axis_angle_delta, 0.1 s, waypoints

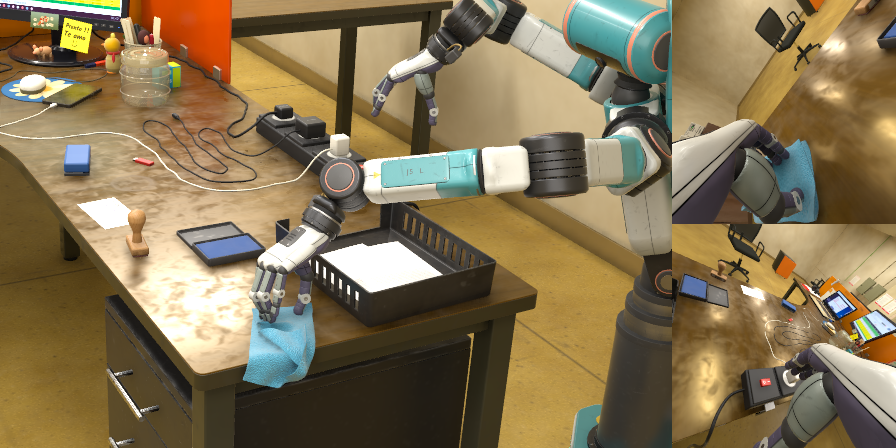R 546 79 171, 0 0 -100, 100 0 0, 93, tips 15 -10 122, 21 103 119, 4 105 123, -13 105 119, -28 101 98. L 609 640 17, -10 18 -98, -75 -66 -4, 42, tips 16 -19 122, 21 -76 123, 4 -76 123, -12 -76 120, -28 -78 107. Camera 166 2120 858, 22 -89 -41, -96 -26 5

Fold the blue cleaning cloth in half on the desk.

right position: 0.1 0.0 0.0; rotation: 0.31 -0.89 0.35 0.2
left position: 2.2 -1.3 -0.4; rotation: 0.57 -0.71 0.42 0.3; gripper: 4.2; thumb: 0.5 -0.1 0.0; index: 0.0 0.0 0.0; middle: 0.0 0.0 0.0; ring: 0.0 -0.1 0.0; little: 0.0 -0.1 0.0
